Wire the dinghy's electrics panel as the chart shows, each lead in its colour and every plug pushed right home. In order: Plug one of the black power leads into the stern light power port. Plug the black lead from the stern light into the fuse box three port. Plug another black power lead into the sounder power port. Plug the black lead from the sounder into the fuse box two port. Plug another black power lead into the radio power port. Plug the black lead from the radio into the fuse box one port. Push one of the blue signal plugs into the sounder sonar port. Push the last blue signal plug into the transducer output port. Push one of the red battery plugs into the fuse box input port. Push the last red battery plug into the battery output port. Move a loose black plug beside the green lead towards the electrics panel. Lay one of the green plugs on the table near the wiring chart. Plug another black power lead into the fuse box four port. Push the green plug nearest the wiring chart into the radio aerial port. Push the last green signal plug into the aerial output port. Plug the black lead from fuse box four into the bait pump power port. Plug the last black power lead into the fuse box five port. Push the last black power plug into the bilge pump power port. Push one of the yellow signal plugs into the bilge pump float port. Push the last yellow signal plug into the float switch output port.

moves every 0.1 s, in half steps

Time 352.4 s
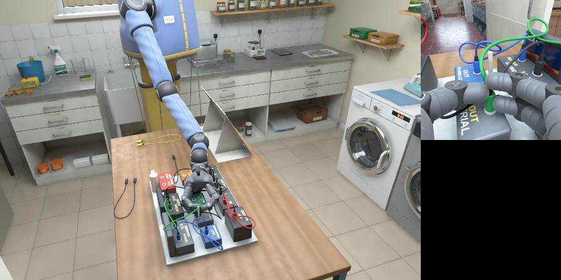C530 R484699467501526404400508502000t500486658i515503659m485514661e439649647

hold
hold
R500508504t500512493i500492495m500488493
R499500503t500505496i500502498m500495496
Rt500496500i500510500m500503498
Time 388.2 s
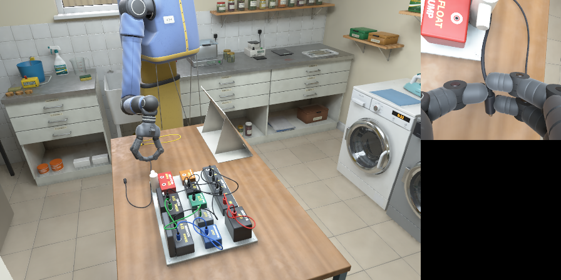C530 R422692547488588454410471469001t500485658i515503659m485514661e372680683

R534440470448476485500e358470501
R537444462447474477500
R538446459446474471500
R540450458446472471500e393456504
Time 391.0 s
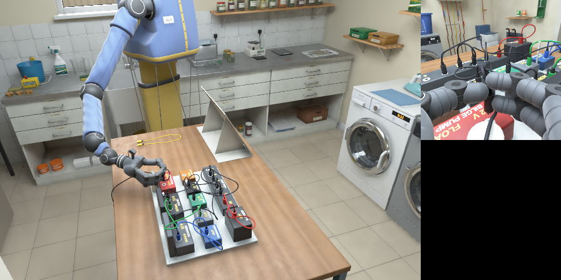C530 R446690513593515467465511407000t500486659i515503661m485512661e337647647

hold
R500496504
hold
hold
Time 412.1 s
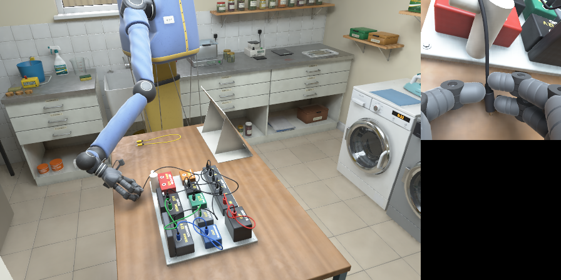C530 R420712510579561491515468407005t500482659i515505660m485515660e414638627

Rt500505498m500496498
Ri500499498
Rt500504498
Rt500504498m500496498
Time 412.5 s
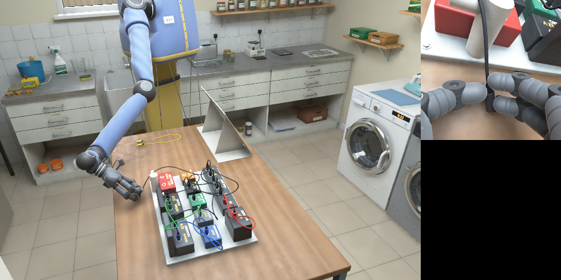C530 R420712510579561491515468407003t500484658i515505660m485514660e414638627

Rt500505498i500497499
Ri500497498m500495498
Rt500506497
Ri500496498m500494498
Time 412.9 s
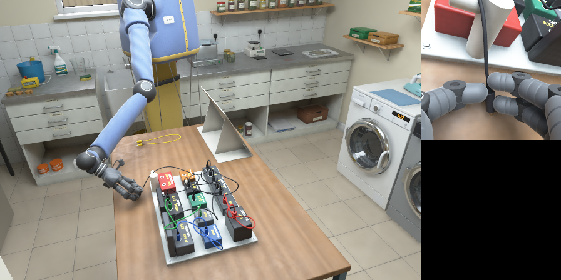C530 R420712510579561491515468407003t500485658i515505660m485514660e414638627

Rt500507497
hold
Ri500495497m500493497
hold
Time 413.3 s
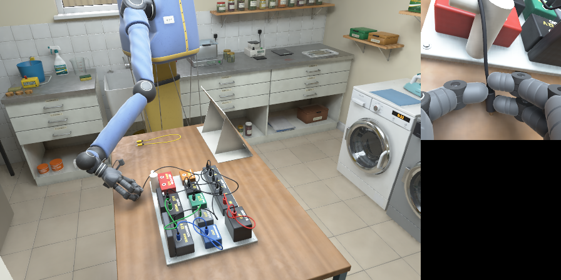C530 R420712510579561491515468407002t500485659i515505660m485514660e414638627

hold
R500478504
R501458502500502500500
R507442496504508498500t500507496i500495497m500492497
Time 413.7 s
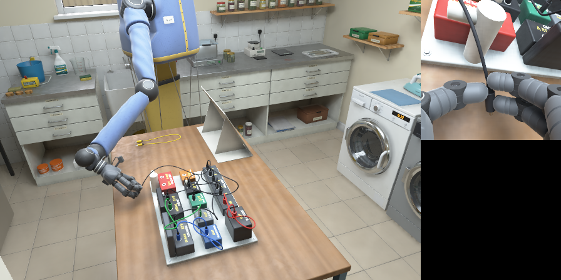C530 R419707510579561490513468406002t500485659i515505660m485514660e417637627

R514430493507514496500t500509495i500494497m500491496
R520420490509520496500t500510494i500493496m500490495
R524412486510522493500t500512493i500492495m500489494
R530408479511522490500i500491495
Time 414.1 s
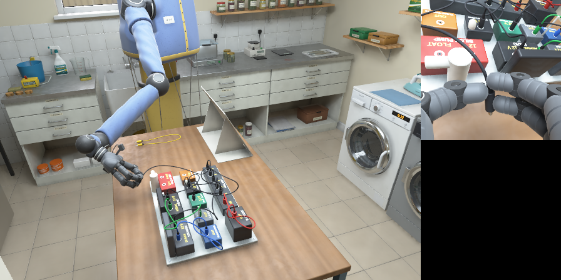C530 R424690507579558482497475403001t500485659i515504660m485513660e432629626

R533406473509522487500
R536408469508522485500i500492496m500490495e525458483
R539408465509520482500t500511494i500493496e523456482
R539406465508520480500e523456484
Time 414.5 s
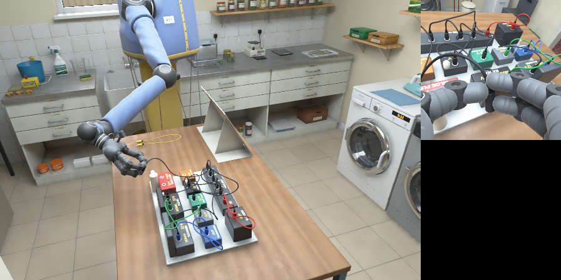C530 R432670498582550473478483404001t500485659i515504660m485513661e442618623

R543408470509518478500t500511493i500492495m500489495e524454486
R548418483511518472500m500490495e532448489
R546442502513516467500t500512493m500489495e535450494
R535494536512510465500e528462498
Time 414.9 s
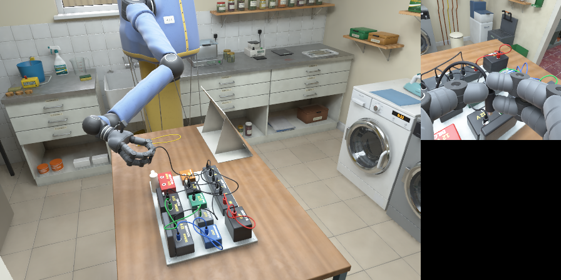C530 R442655496588533466464499407001t500485659i515504660m485513661e453605621

R525542565508504467500t500511493e514476497
R516564573506500472500t500512493e497492495
R512568565506498477500t500513492i500491495m500488494
R506568548505498487500t500514491i500490494m500487493
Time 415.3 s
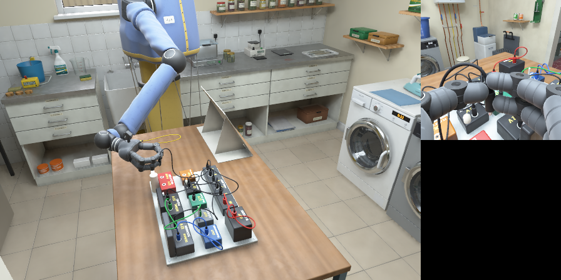C530 R446670510592516465464511408000t500486659i515504660m485513661e456599620

R502564530502498495500t500515491m500486493
R501558520502498499500i500489493
R500552513t500512493i500492495m500489495
R500544509t500511493
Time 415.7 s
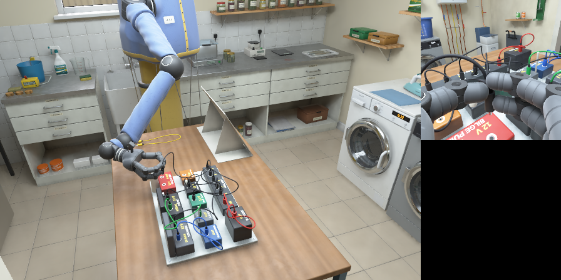C530 R446683513593515467465512407000t500486660i515504660m485513661e452607622

R500538504
R500534504
R500530504
R499514503
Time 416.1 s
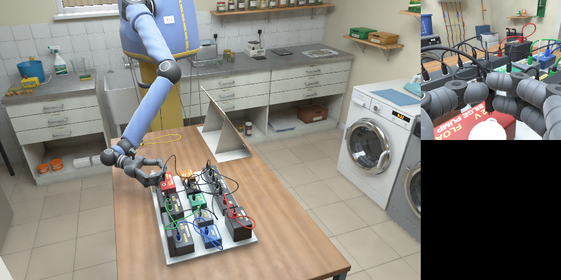C530 R446691513593515467465512407000t500486660i515504660m485513661e449613623

hold
R500496504
R500496504
hold
hold
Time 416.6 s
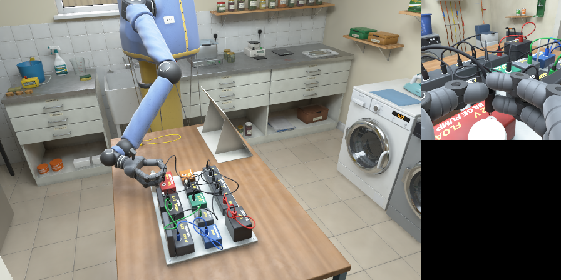C530 R446691513593516467465512407000t500486660i515504660m485513661e448614623

hold
R499496503
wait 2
R498500505496498500500
R496506506488498499500
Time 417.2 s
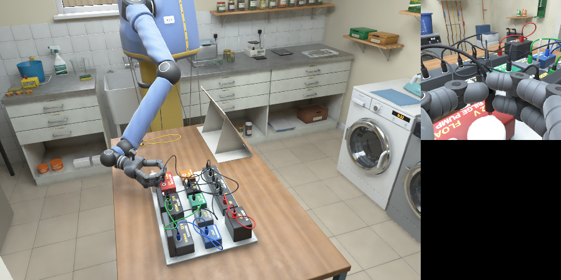C530 R446692513593515467465510407000t500486660i515504660m485513661e448614623

R496508506488500499500
R500506504493500499500
R504506505
R506504504
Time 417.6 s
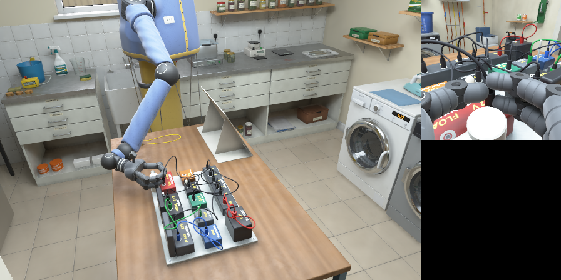C530 R446694514593512466466506406000t500486660i515504660m485513661e445616623

R502502504499500503500
R495504504
R497508504501500502500t500513492i500491495m500488494
R496510502502500504500t500514491i500490494m500487493
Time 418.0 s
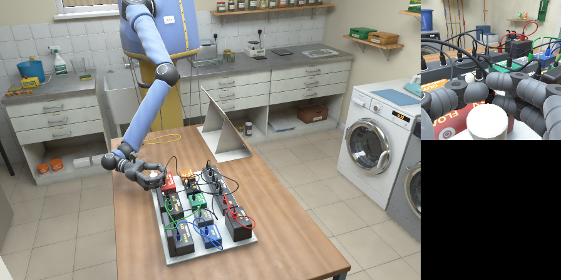C530 R446696514593514467466505406000t500486660i515504660m485513661e445617624

R497512504502500504500t500515490i500489493m500486492
R497514504502500504500
hold
Rt500516490
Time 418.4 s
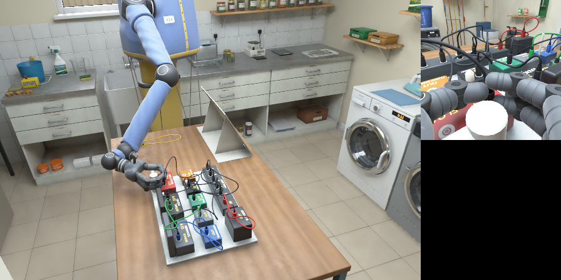C530 R446697514593516467466506406000t500485660i515503660m485513661e445619625

R497508504
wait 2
R497508504499500498500
R497510504497500495500
R497510504497500495500
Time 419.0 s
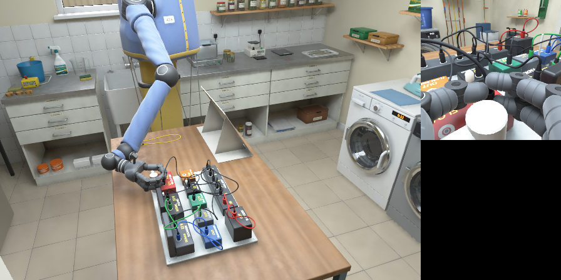C530 R446697514593515467466506406000t500485660i515503660m485513661e444619624

R495512504497500495500
R497512504496500493500
R497514504
R497512504496498495500
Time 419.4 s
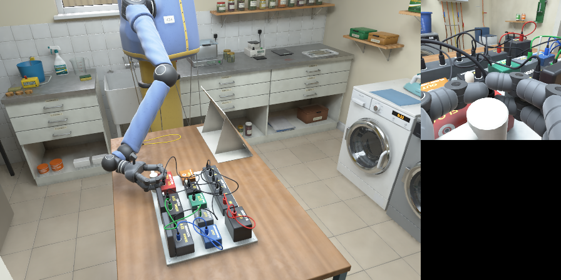C530 R445697514593512466465506407000t500485660i515503660m485513662e443619624

hold
hold
hold
hold
Re486516503
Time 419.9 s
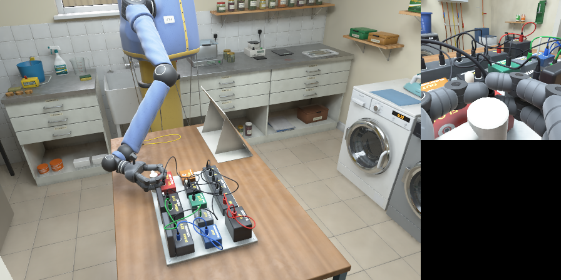C530 R445697514593512465465506407000t500486660i515503660m485513662e443618623

hold
Re491514504
hold
Re489516505
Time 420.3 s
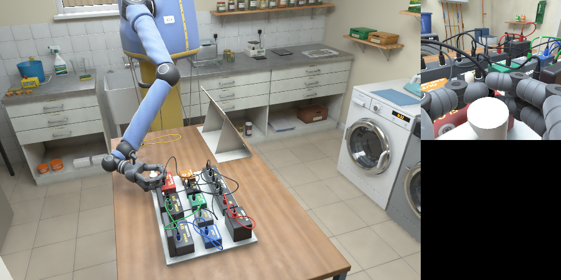C530 R445697514593511465465506407000t500486660i515503660m485513662e446618624

hold
Re486516503
hold
hold
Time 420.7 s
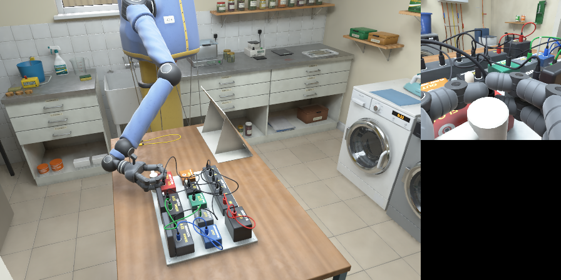C530 R445697514593511465465506407000t500486660i515503660m485513662e448618626

hold
Re479520502
hold
hold
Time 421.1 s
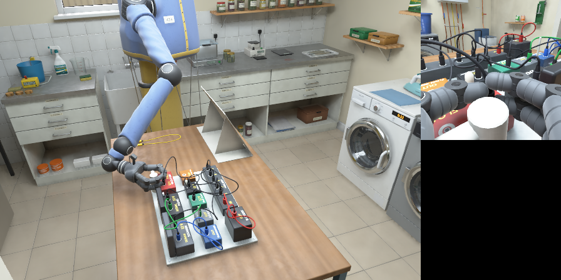C530 R445697514593511465464506407000t500486660i515503660m485513662e448619627

Re469522495
Rt500515490
R499506503t500510493i500496496m500491494
R499502503t500501497i500507499m500500497
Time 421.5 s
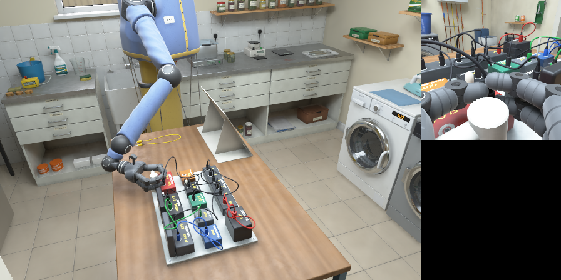C530 R445697514593511465464506407000t500485660i515503659m485513662e448620627

R500500504t500494500i500514500m500506498
R500498504t500493500i500515501m500507499
R495482504t500493501i500514502m500507500
R493462504t500496500i500506501m500503500
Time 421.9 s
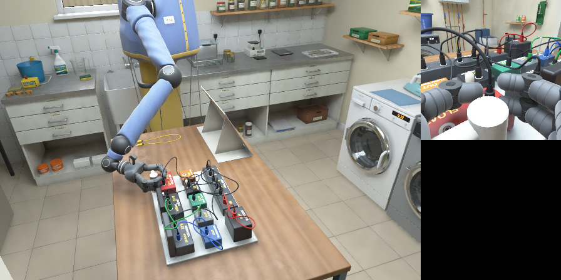C530 R445696514593511466465506406017t500479659i515518660m485519660e449620627

R494444505500498500500t500499499i500501500
R491432504500498504500t500501499
R481434494501492520500
R468444485502488535500
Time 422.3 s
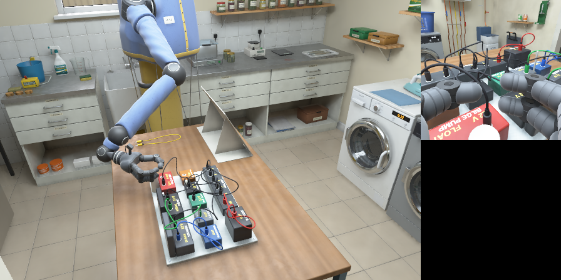C530 R442683513593518469467504406019t500478658i515520660m485520660e453619629

R457458476504482545500
R454468474505478551500
R451474477506476553500
R452476484505476551500
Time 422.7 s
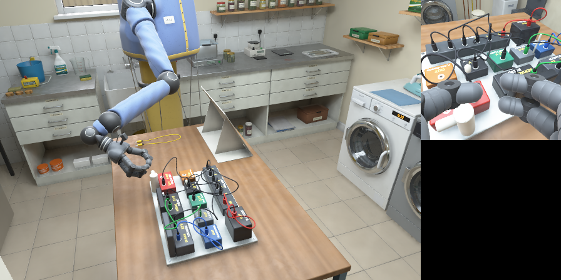C530 R432677508583554485483498401018t500479658i515520660m485520660e442631632

R451480504500478554500
R453486527492482557500
R456492551486486558500e444582554
R457496568483488557500e449590574
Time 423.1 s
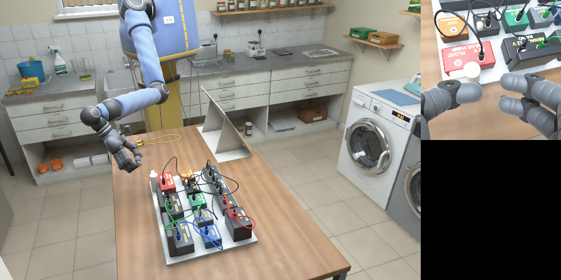C530 R422675513553585493500491400018t500479658i515520660m485520660e427647639

R461500575483488557500e442588577
R460502573483488557500e422582574
R456506577485488556500e406574573
R455510585486488554500e397566573
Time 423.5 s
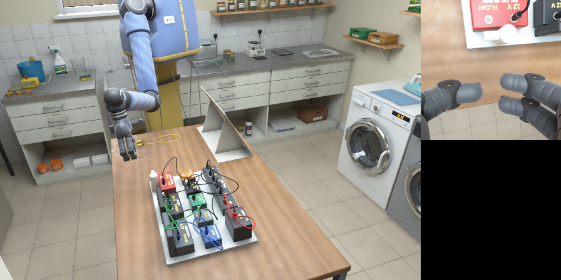C530 R412676529511598484515482403018t500479658i515519660m485520660e410667658

R456514593488488548500e398556574
R462522599493490535500
R469528600496492520500
R474532597499494507500e458540587
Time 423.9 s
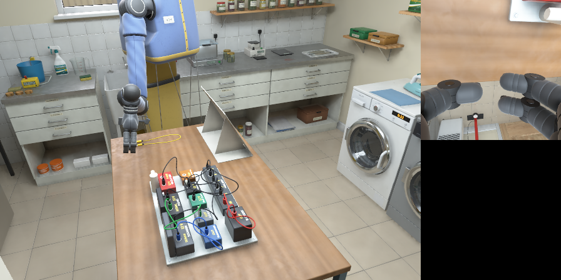C530 R404681549485596476528481406018t500479658i515519660m485520660e390679677

R480536595499496498500
R484540595500496491500
R485542596501496488500
R485540596501498488500
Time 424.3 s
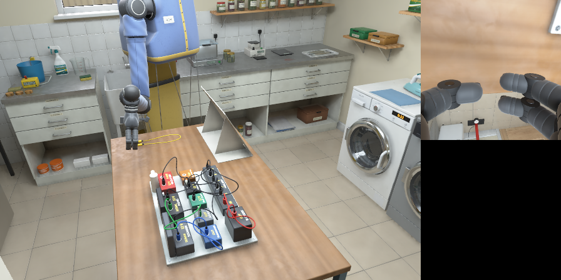C530 R401690570491596475530479407018t500479658i515519660m485520660e391687700

R485538596500498491500
R487540596500498491500
R489538586500498491500
R491530569501498493500
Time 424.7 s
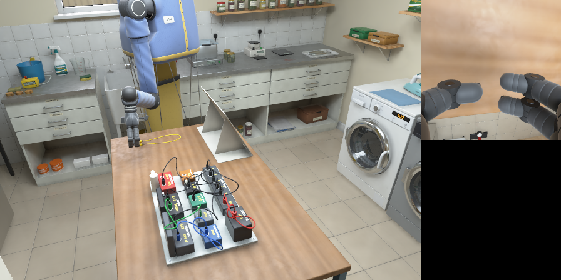C530 R398699591499597474530475408018t500479658i515519660m485520660e401691725

R492520548500498496500
R496508524
R499500507
hold
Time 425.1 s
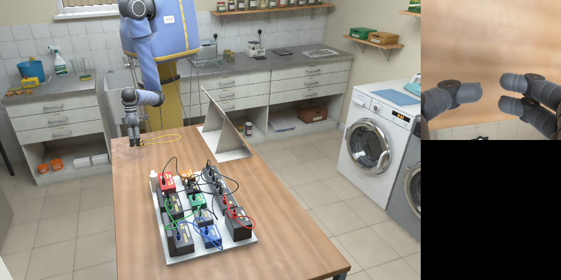C530 R397702597502597474531475408018t500479658i515519660m485520660e405691732

hold
hold
hold
R502496504
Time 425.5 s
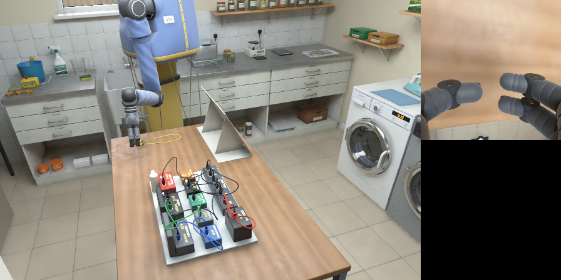C530 R397702597502597474531475408018t500479658i515519660m485520660e405691732

R502498504
hold
hold
hold
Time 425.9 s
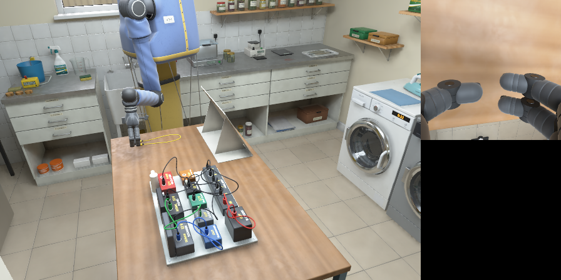C530 R397702597502597474531475408018t500479658i515519660m485520660e404691732

B497501500
B487506500
B473513500
B462518500
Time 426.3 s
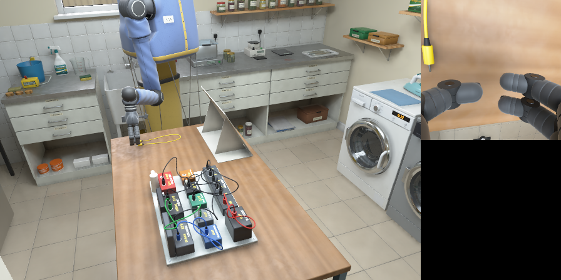C530 R395703605501597475531476408018t500479658i515519660m485520660e403691739

B456520500
B458520500
B465517500
B477511500
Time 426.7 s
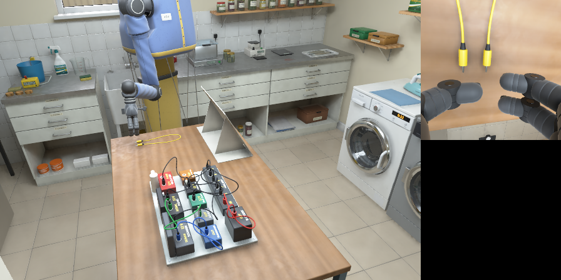C530 R390701625502596474531474408018t500479658i515519660m485520660e398691758

hold
hold
hold
hold
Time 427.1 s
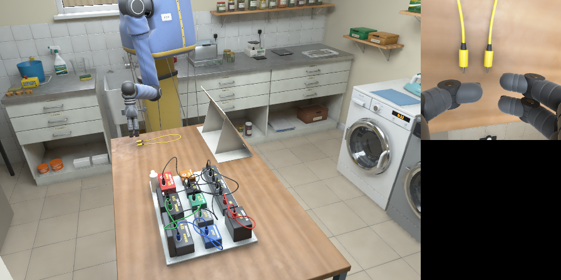C530 R390703624502597475531475408018t500479658i515519660m485520660e397691760

hold
hold
hold
hold
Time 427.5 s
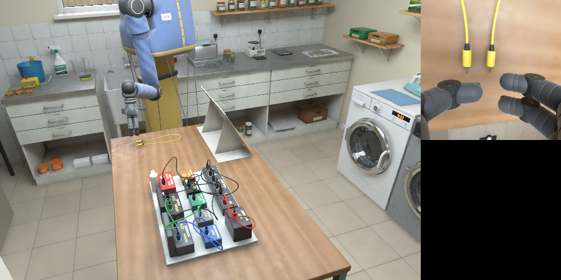C530 R390702625502597474531475408018t500479658i515519660m485520660e397691760

hold
hold
R518508500506500499500t500496500i500504500m500503500
R536524496512500497500
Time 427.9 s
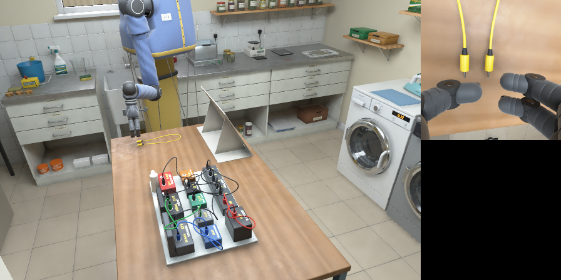C530 R393704624502597477530478407021t500477658i515521660m485521660e398691759

R543534492516502497500
R543536492516502497500
R527530496513500498500
R514522502511500499500
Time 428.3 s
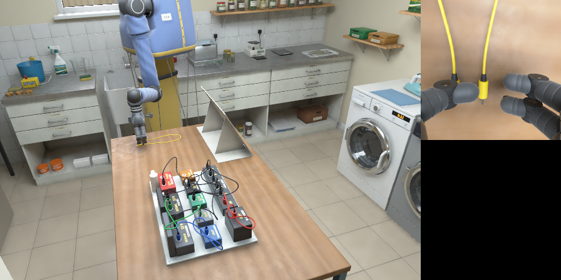C530 R400712622504599488529488405026t500475658i515523660m485523660e399690753

R506516504509500500500
R503514501508500503500
R502510495506500504500
R503506487505500502500
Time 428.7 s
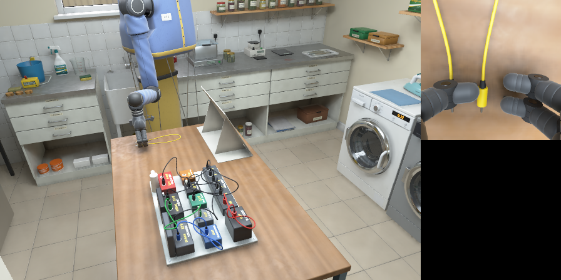C530 R401715622502600494529494405026t500475658i515523660m485523660e397690750

R506506486504500500500
R506506486503500501500
R505508487
R504508489500500500500t500500501
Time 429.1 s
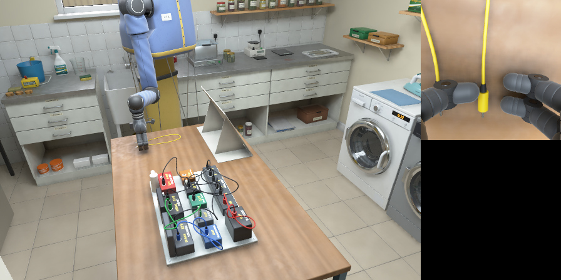C530 R402718618501600497529497404026t500475658i515523660m485523660e397690745

R503504496
hold
hold
hold
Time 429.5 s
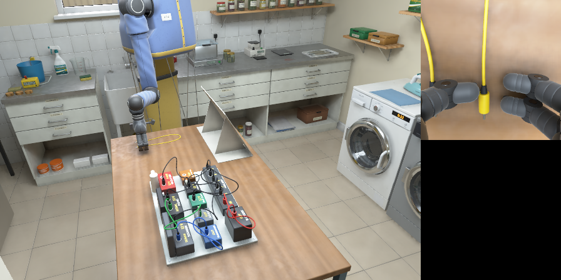C530 R402718617501600497529497404026t500475659i515523660m485523660e397690744

Rt500505500i500496500m500496500
Ri500495500m500495500
Ri500495500
R501498502t500503500i500495500m500495500
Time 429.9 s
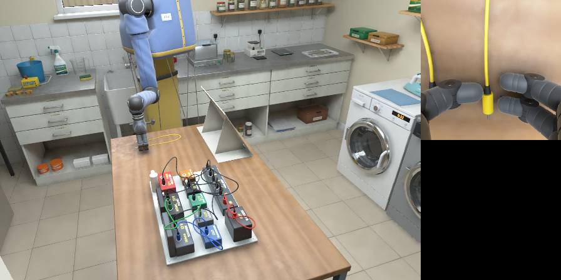C530 R402718617501600497529497404016t500480658i515519660m485518660e397690744

Rt500503500i500495500m500495500
Ri500495500m500495500
Rt500503500i500495500m500495500
Rt500500501i500495500m500499500
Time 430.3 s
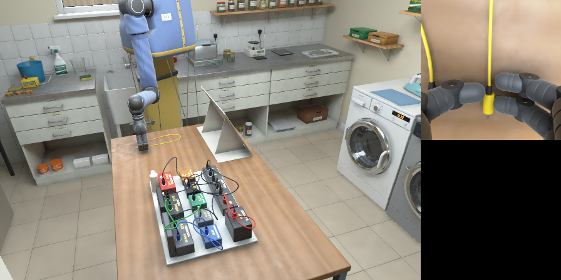C530 R402718617501600497529496404009t500482658i515513660m485514660e397690744

Rt500498500i500495500m500501500
Ri500495500
Rt500502499i500499499m500498499
Rt500508497i500496497m500493497
